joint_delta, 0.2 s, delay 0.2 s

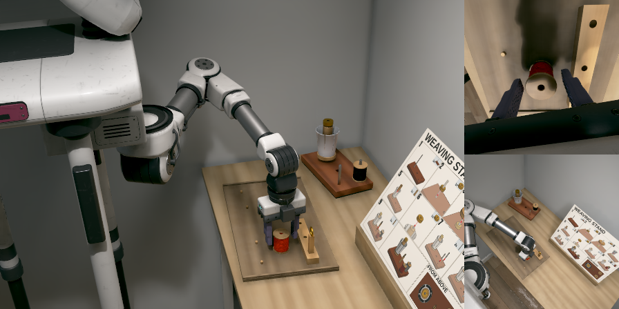R joints -65 99 103 140 94 75 8, 549 -14 891, 0 0 -100, 99 13 0, 59. Torso joints 681. Base. Camera 208 -1185 1857, 16 85 -51, 98 -21 -4

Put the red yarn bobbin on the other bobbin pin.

R500500500500500500500494
